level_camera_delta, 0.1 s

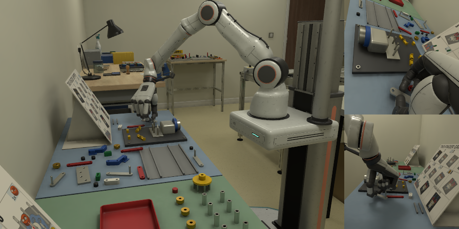R -109 430 1382, 11 99 -4, -39 0 -92, 0, tips 24 49 155, 26 80 157, 9 61 97, -14 57 87, -30 57 78. Base. Camera 1264, -1 28 96, 100 2 0

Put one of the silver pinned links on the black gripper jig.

R497477478500496501499t502512495i501490494m500500496r500501496l500501497
